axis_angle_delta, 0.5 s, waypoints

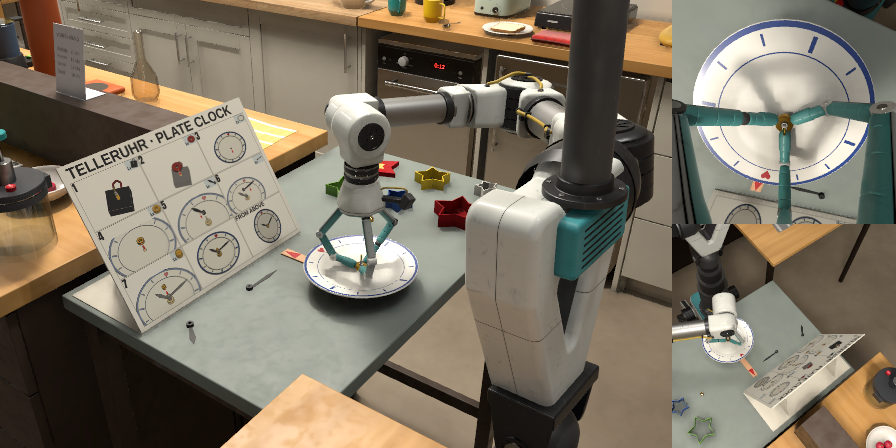R 434 -137 12, 0 0 -100, 10 100 0, 16, tips 0 -14 167, 14 8 167, -11 8 167. Camera -254 684 728, 59 -64 -49, -74 -67 -1

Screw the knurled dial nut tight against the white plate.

position: 0.0 0.0 0.0; rotation: 0.01 0.00 -1.00 5.3; gripper: 0.2; thumb: 0.0 0.7 -0.4; index: -0.9 -0.7 -0.5; middle: 0.7 -0.6 -0.4
